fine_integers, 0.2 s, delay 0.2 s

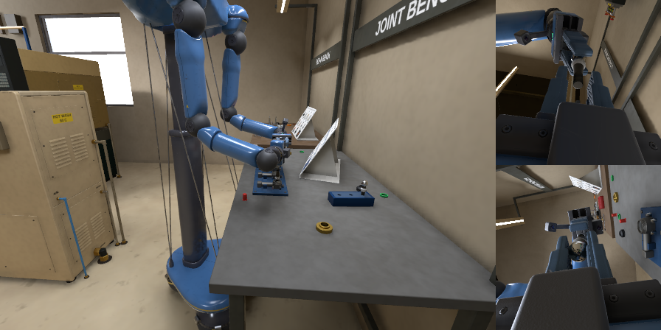R 404 -53 191, 8 100 0, 0 0 -100, 23. L 387 9 190, 24 -97 1, 97 24 0, 28. Base. Camera 568 -1009 424, -31 90 -31, 95 33 0
40433,-5329,19054,-15706,653,-628,2286,38698,889,19004,10192,13098,-10291,2785,0,0,0

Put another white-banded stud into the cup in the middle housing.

40388,-5326,19097,-15718,664,-639,21,38967,-4,19101,10189,13105,-10275,0,0,1,-3
